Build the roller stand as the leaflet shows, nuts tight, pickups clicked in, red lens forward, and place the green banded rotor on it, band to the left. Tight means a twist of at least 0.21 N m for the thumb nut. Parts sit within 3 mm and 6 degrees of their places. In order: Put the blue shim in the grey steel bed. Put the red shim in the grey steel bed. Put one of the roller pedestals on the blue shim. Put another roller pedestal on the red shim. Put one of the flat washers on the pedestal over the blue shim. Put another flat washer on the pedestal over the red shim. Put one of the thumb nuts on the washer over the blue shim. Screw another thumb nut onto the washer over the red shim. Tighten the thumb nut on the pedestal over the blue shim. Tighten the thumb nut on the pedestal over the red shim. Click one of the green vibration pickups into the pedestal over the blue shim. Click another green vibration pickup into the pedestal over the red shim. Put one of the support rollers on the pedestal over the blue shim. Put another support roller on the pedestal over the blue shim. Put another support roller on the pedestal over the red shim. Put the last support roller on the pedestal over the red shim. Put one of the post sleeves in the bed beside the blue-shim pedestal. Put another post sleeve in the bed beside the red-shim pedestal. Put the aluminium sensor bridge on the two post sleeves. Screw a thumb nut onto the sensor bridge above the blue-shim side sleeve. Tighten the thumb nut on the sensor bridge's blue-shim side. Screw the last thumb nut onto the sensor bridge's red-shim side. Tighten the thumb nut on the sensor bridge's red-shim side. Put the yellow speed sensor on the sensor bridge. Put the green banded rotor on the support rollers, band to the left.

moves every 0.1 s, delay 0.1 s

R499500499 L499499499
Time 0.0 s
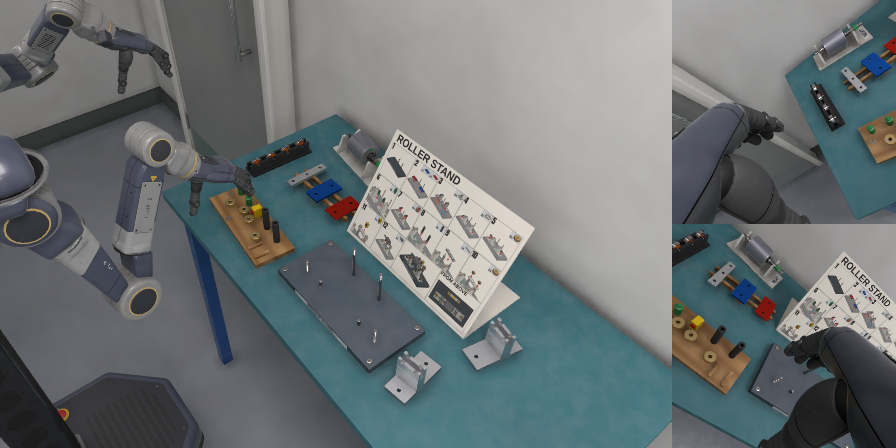C546 R434714478500600500579500562096t515488623i521606624m504606625r487607622l472604602e396730428 L385688551500600500421500438096t515512623i521394624m504394625r487393622l472396602e314687567

B502497500
B506491500
L501500498 B511482499
R504500497 B516472499
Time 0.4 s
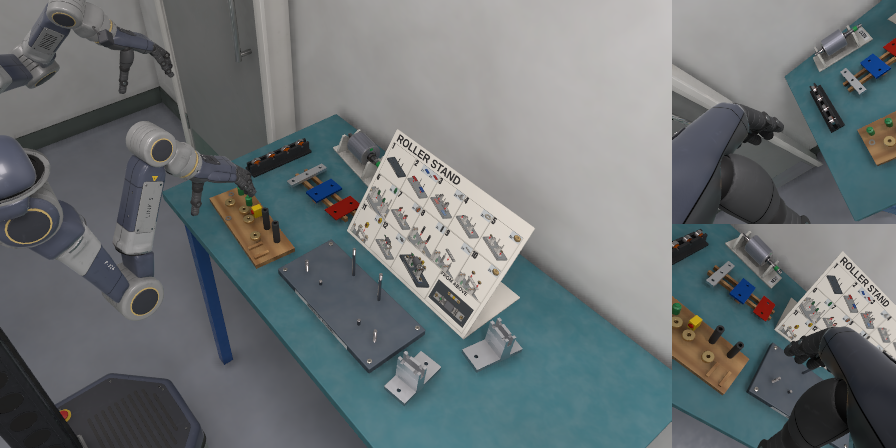C546 R439714476500600499579500562096t515488623i521606624m504606625r487607622l472604602e400730427 L390688549500600500421500438096t515512623i521394624m504394625r487393622l472396602e318687565

B522464499
B526457499
B529451498
L499499499 B532447498
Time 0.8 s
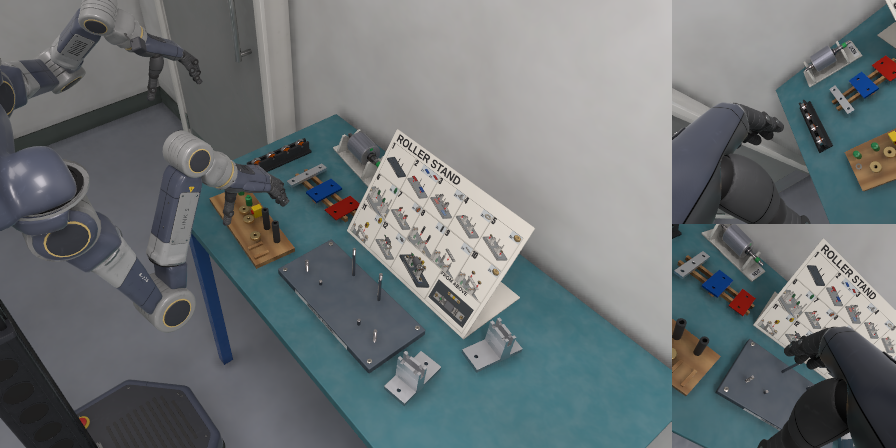C546 R462714467500600500579500561096t515488623i521606624m504606625r487607622l472604602e420729419 L413688540500600500421500439096t515512623i521394624m504394625r487393622l472396602e339687558

B534445498
B534443498
B534443498
B533445498
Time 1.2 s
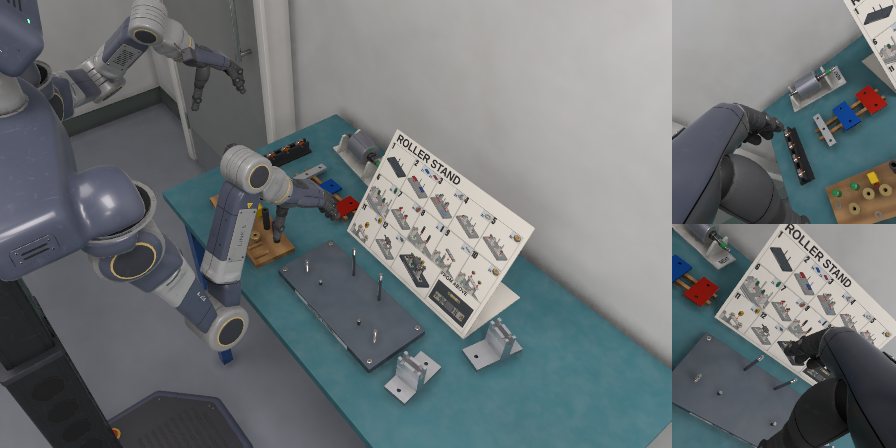C546 R485714458500600500579500561096t515488623i521606624m504606625r487607622l472604602e446729408 L437688531500600500421500439096t515512623i521394624m504394625r487393622l472396602e366687547

B531449498
B528453499
B525459499
B520467499
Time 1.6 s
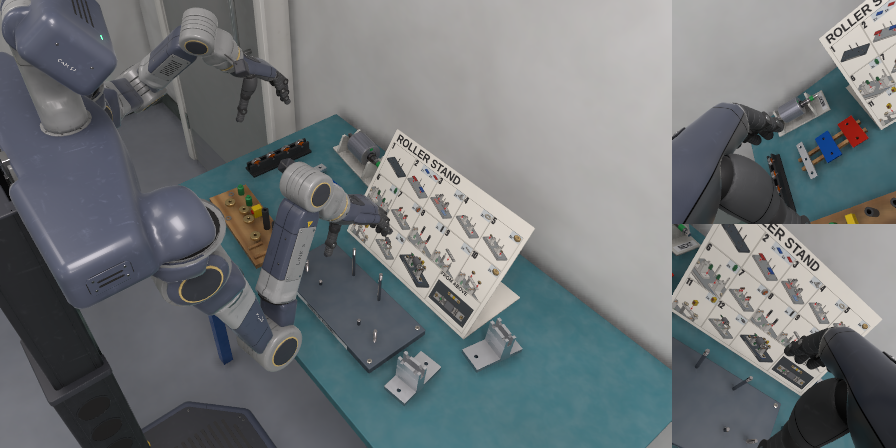C546 R510714447500600500579500561096t515488623i521606624m504606625r487607622l472604602e469730399 L463688520500600500420500439096t515512623i521394624m504394625r487393622l472396602e389687539

B515476499
B510484499
hold
hold
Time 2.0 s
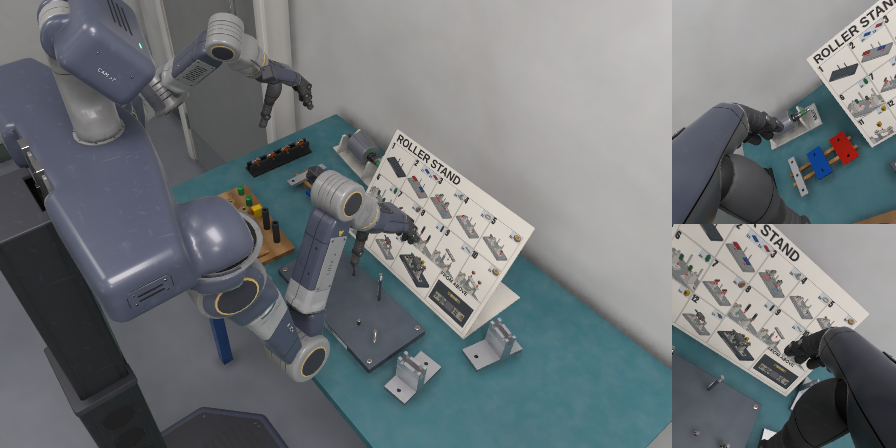C546 R517714444500600500580500561096t515488623i521606624m504606625r487607622l472604602e477730396 L469688518500600500420500440096t515512623i521394624m504394625r487393622l472396602e397687535

hold
hold
hold
hold
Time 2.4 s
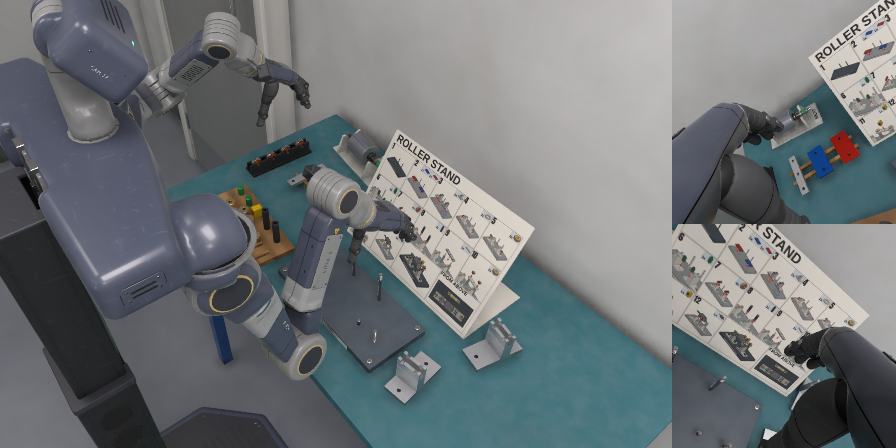C546 R515714445500600500580500561096t515488623i521606624m504606625r487607622l472604602e477729396 L468688519500600500420500439096t515512623i521394624m504394625r487393622l472396602e397687536

hold
hold
hold
hold
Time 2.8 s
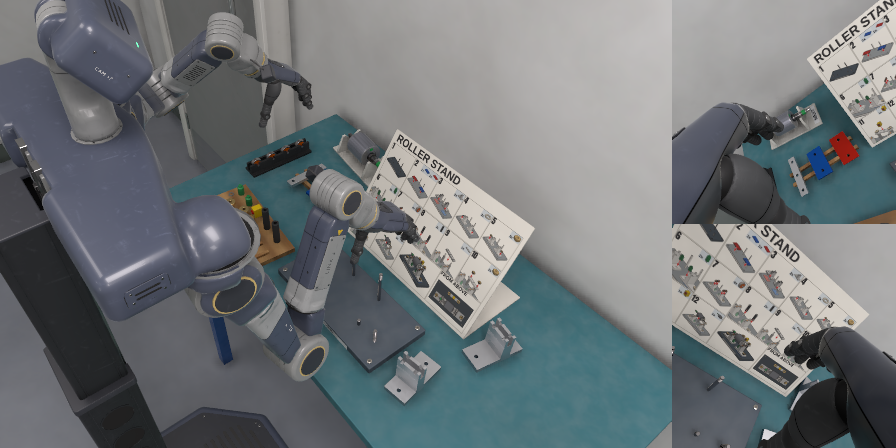C546 R516714445500600500580500560096t515488623i521606624m504606625r487607622l472604602e477729396 L469688518500600500420500440096t515512623i521394624m504394625r487393622l472396602e397687536

hold
Lr500501500
Li501500500m501500500r500518501l500505503
Li502500500r501547490l503533506
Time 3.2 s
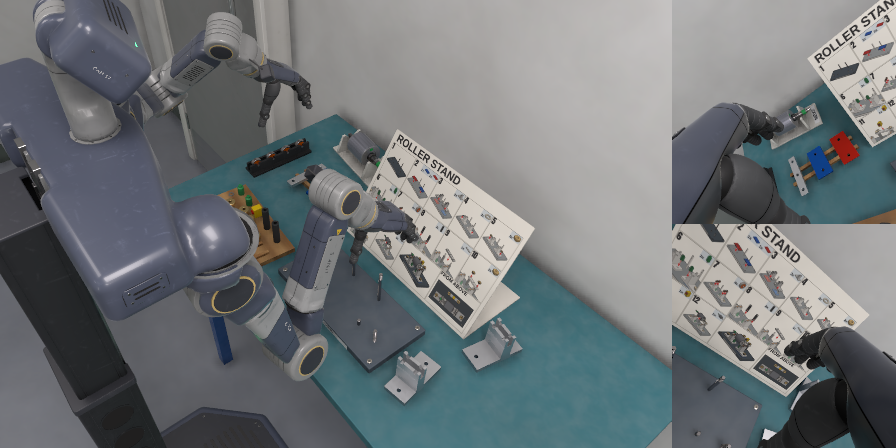C546 R516714445500600500580500561096t515488623i521606624m504606625r487607622l472604602e477729396 L469688518500600500420500440096t515512623i522395624m505394625r488406623l472400605e397687536

Li502500500m502500500r502562461l507560489
Lr502542450l507556459
Lr501516459l502527455
Ll501504474
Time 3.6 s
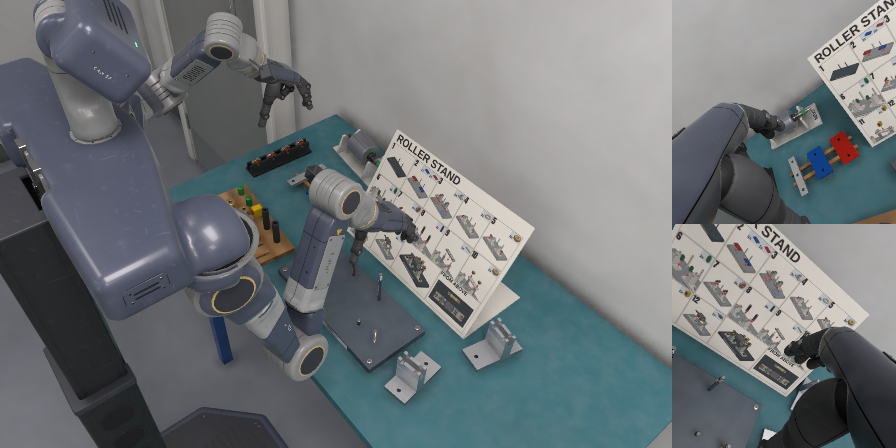C546 R516714445500600500580500561096t515488623i521606624m504606625r487607622l472604602e477729396 L468688518500600500420500439096t515512623i523394624m506394625r490459573l479463570e397687536

Ll500499493
R500499498 L500500499r501500498l501500498
R503497491 L501506502l501500498e493499501
R507495484 L503513506l501500498e485498502
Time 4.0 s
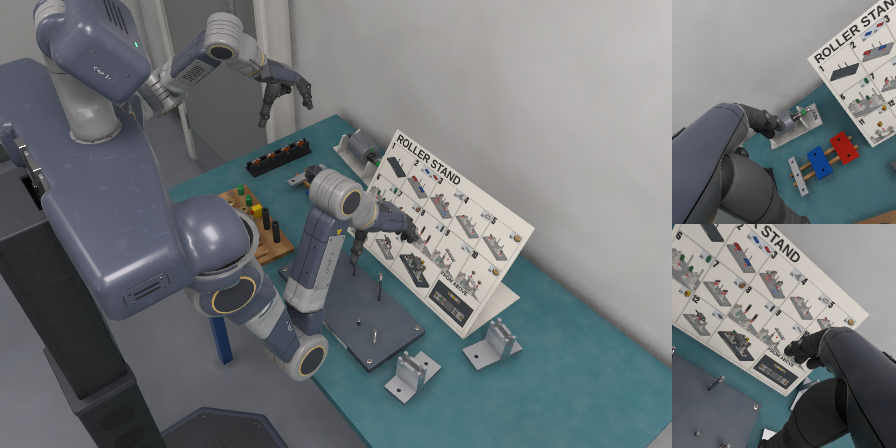C546 R517713443500600500580500561096t515488623i521606624m504606625r487607622l472604602e477729396 L469690519500600500420500440096t515512623i523394624m506394625r490460567l479461562e396686536

R509494481e515497484 L503516507l500500498e483498501
R510494480e526494470 L503516507e484498501
R509495479e526492466 L504516507l500500499e487500500
R508495480e519493471 L504516507l500500499e491505498
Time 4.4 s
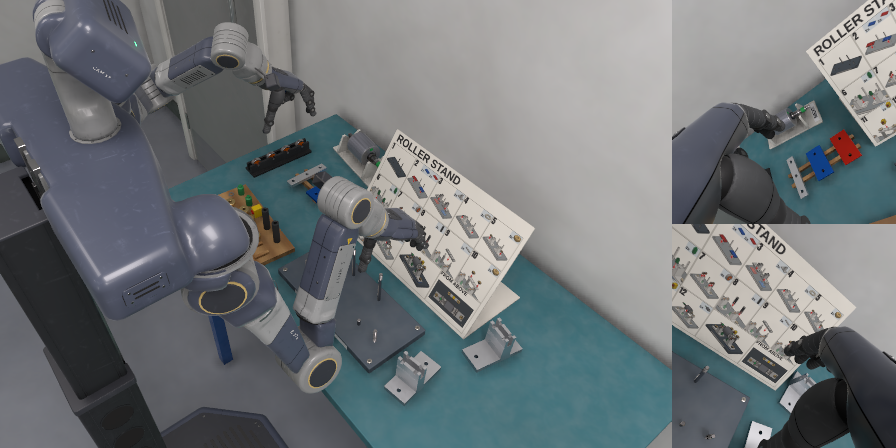C546 R521711434500600500580500561096t515488623i521606624m504606625r487607622l472604602e486727386 L471698523500600500420500440096t515512623i523394624m506394625r490460567l479461560e389686536

R510494479e515493475 L504518508
R515491468e515491470 L507528513
R521488457e514489463 L510539519
R524486451e511486460 L510544521e492529484
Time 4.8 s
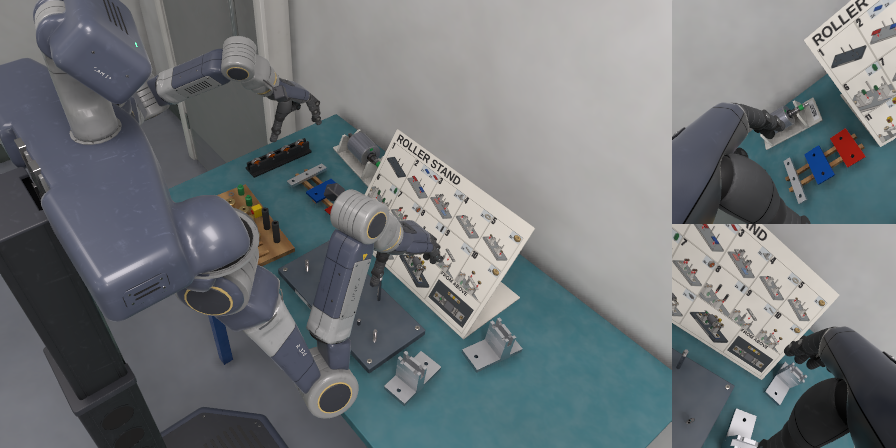C546 R527708422500600500580500561096t515488623i521606624m504606625r487607622l472604602e492724372 L474709529500600500420499440096t515512623i523394624m506394625r491460567l479461560e385692533

R525485450e509484457 L511545521e495528484
R524485450e505481453 L511545522500499499500e496521486
R524486450e501478451 L510545522e497517489
R524486451e497476451 L510545522e500515490
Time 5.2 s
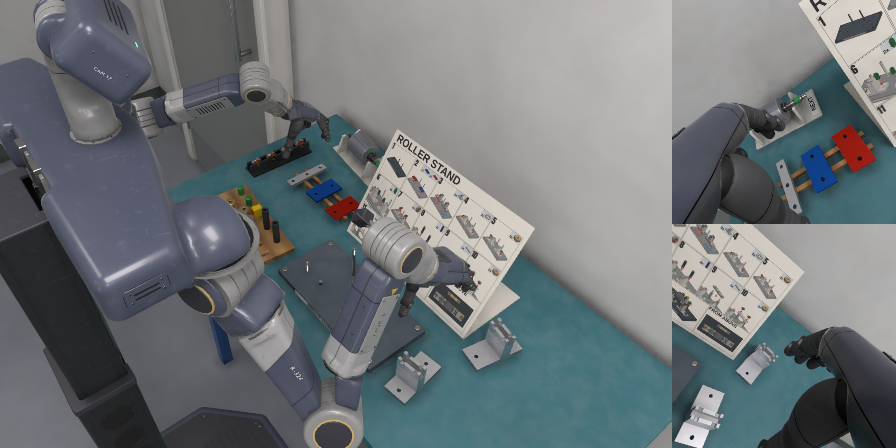C546 R540701398500600500579500561096t515488623i521606624m504606625r487607622l472604602e494715352 L480732540500600499421499439096t515512623i523394624m506394625r491460567l479461560e383702527

R523486451e493473453 L511545523e504513491
R523486451e491472457 L511545523e506511492
R524486452e493476468 L511545522501499500500e509509494
R523486453e498481480 L510543521e511507495
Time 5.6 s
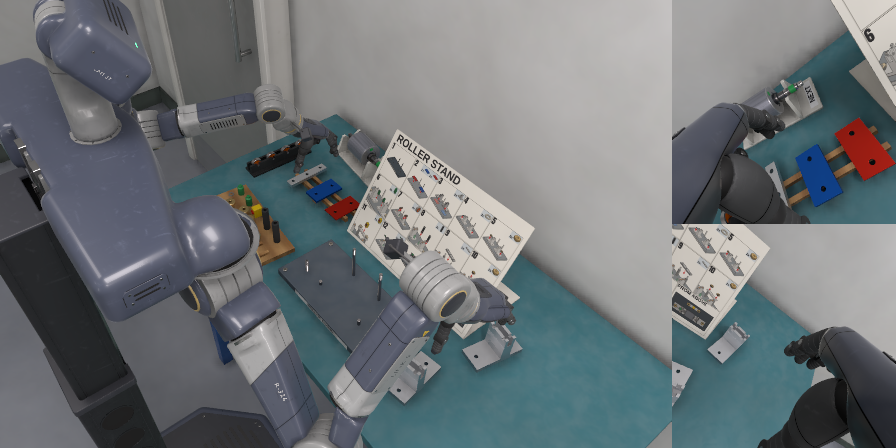C546 R550695377499600500580500561096t515488623i521606624m504606625r487607622l472604602e490704334 L485751549499600500421499438096t515512623i523394624m506394625r491460567l479461560e386707524

R521487457e500484487 L509540519e511506496
R516490466 L505532513
R510492477 L502522505
R504495488 L500510501
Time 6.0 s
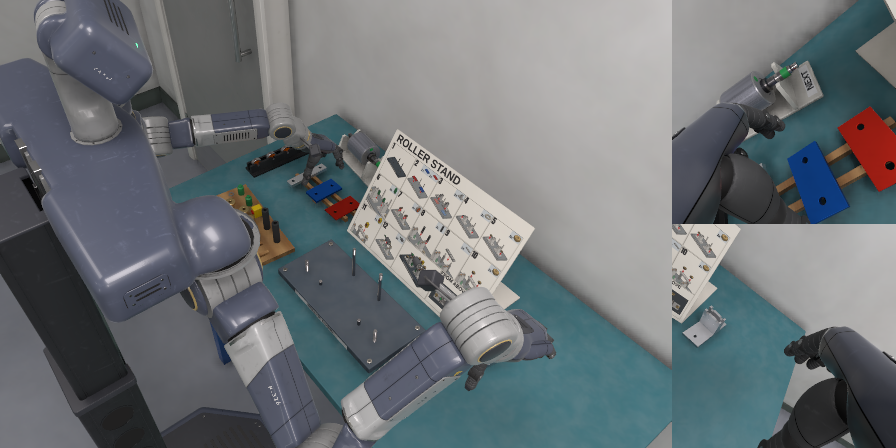C546 R557692364499600500580500561096t515488623i521606624m504606625r487607622l472604602e491698330 L487763554499600500421499438096t515512623i523394624m506394625r491460567l479461560e389709522

hold
L499500500
hold
hold
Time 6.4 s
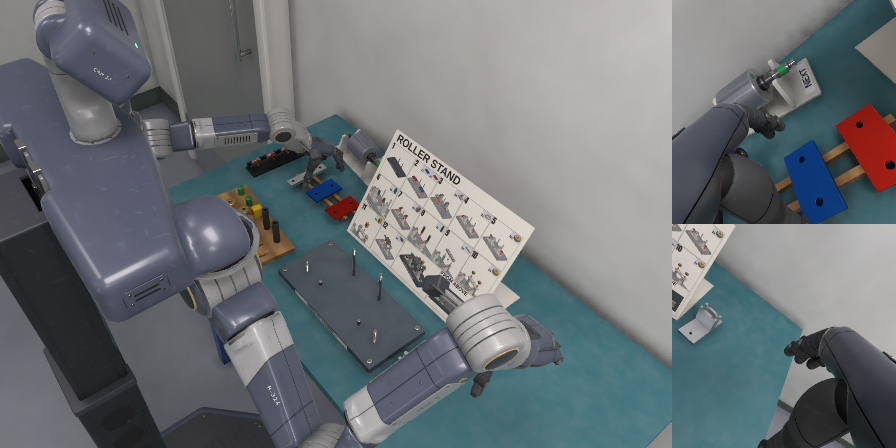C546 R557691364500600500580500560096t515488623i521606624m504606625r487607622l472604602e491698329 L487764554500600500421500438096t515512623i523394624m506394625r491460567l479461560e389710522

hold
L498499500
R497499500 L498498500
hold
hold
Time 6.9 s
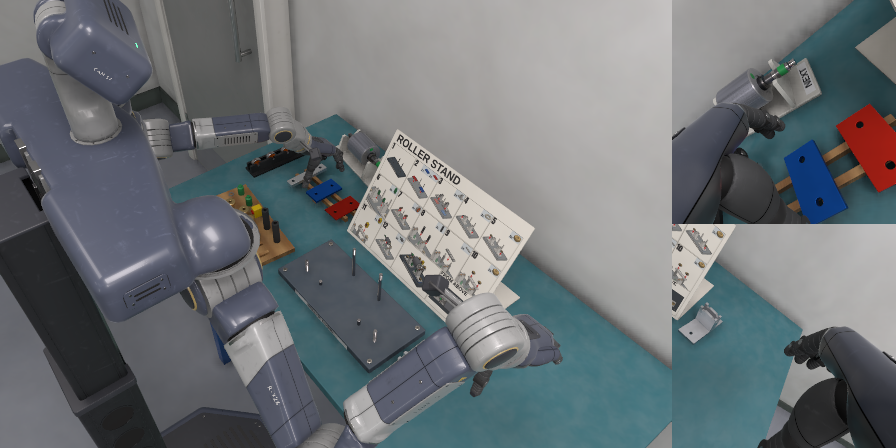C546 R557691364500600500580500561096t515488623i521606624m504606625r487607622l472604602e491698329 L487764554500600500421500438096t515512623i523394624m506394625r491460567l479461560e389710522

hold
L500507500
L500514501500500499500
L500520501
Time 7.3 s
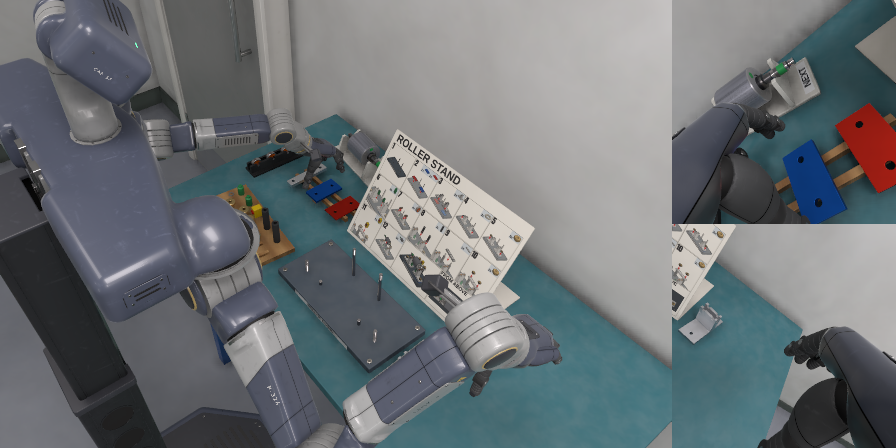C546 R557691364500600500580500560096t515488623i521606624m504606625r487607622l472604602e491698329 L488768554500600500421500438096t515512623i523394624m506394625r491460567l479461560e390711521

L499522501
L499521500
L499516500
L499509500
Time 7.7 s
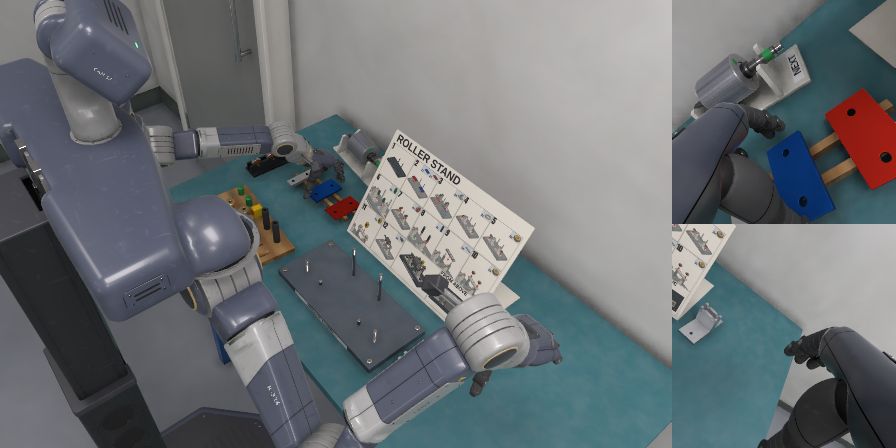C546 R557691364500600500580500560096t515488623i521606624m504606625r487607622l472604602e491698329 L488776554500600500421500438096t515512623i523394624m506394625r491460567l479461560e391713519

hold
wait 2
Lt500495501i500508501m500505500
hold
Lt500495501i501507500m500505500
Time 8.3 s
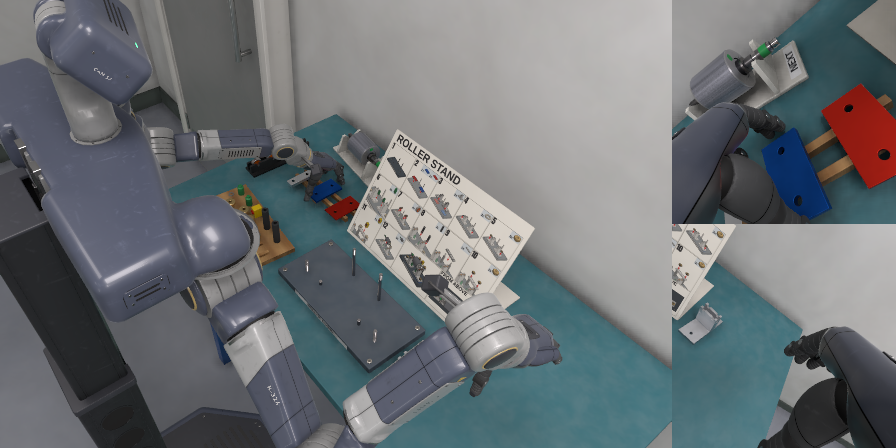C546 R557691364500600500580500560096t515488623i521606624m504606625r487607622l472604602e491698329 L488777554500600500421500438094t515508624i523401625m506398625r491460567l479461560e391713518

Lt500494500i501505500m500505500
Lt500494500i500506500m500505500
Lt500499500i500501500m500505500
Lm500505500
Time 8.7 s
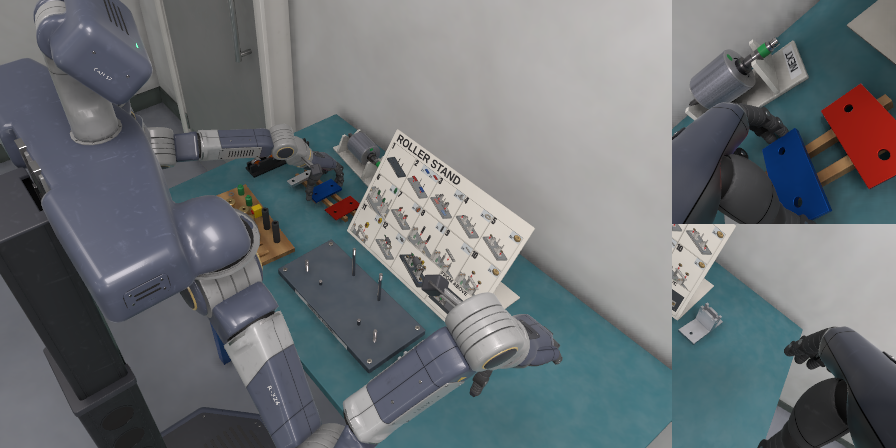C546 R557691364500600500580500560096t515488623i521606624m504606625r487607622l472604602e491698329 L488777554500600500421500438086t515505624i524404625m506403625r491460567l479461560e391713518

Lt500497501i500502501m501500500
Lt500488502i499506501m500502500r500500499l500500499
Lt500481502i499509501m500505500r500500497l501500497
Lt501478501i499511501m500509500
Lr500500497l501499497
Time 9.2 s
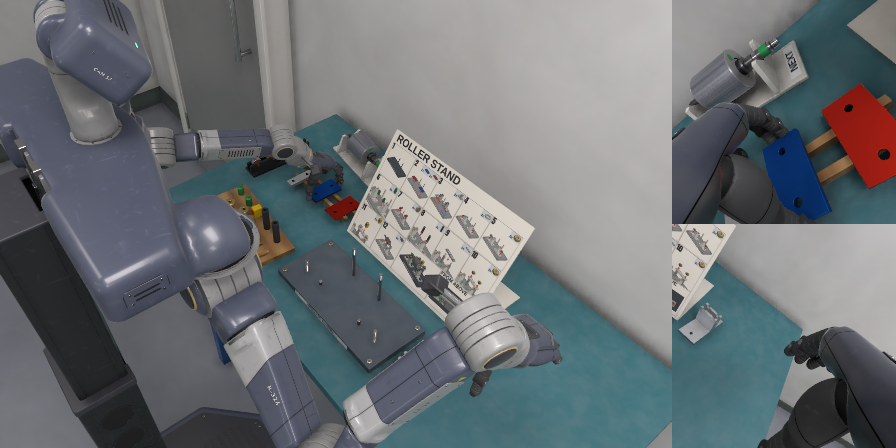C546 R557691364500600500580500560096t515488623i521606624m504606625r487607622l472604602e491698329 L488777554500600500421500438084t515503624i524405625m506404625r491460564l479461557e391713518

L499496500i499512501r499500497l501500497e500496504
L499489500l500500498
L499483500r500500497l500500498
L498481500
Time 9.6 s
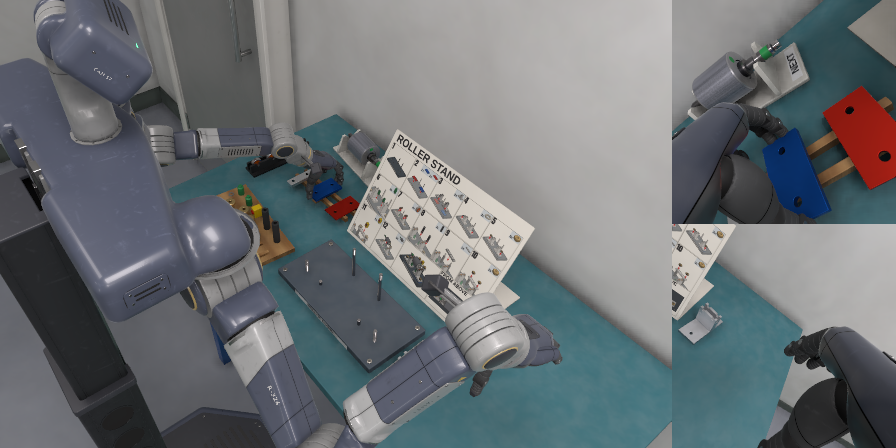C546 R557691364500600500580500560096t515488623i521606624m504606625r487607622l472604602e491698329 L488773554500600500421500438084t515503624i524405625m506404625r490460561l479461554e390712520

L499485500r500499497l500499498
L499493500
hold
Li500512501m499509500r500499498l500499499
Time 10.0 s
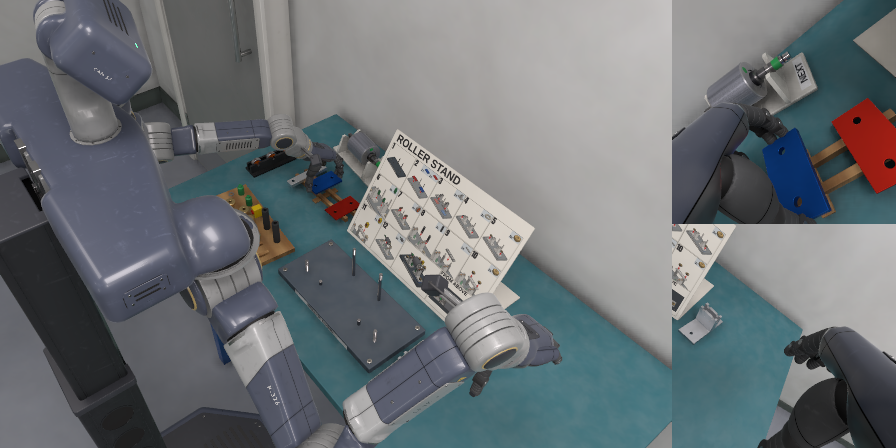C546 R557691364500600500580500560096t515488623i521606624m504606625r487607622l472604602e491698329 L488769554500600500421500438084t515503624i524405625m506404625r490459558l479460552e390711520

L499499499
L499494498500501500500
L500486495500502500500r499499499l500499499
L501475491500504500500
L502464485500506500500e497489510
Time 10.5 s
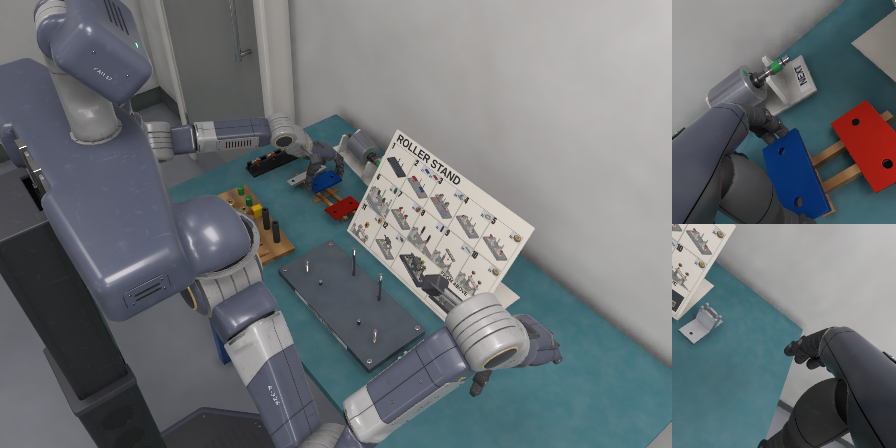C546 R557691364500600500580500560096t515488623i521606624m504606625r487607622l472604602e491698329 L488764552500600500419500441084t515503624i524405625m506404625r490458556l478458551e389710521

L504460476500509500500e498487511
L506465465500513500500e500490508
L508475457499516500500e503493505
L509487453499518500500e505496503
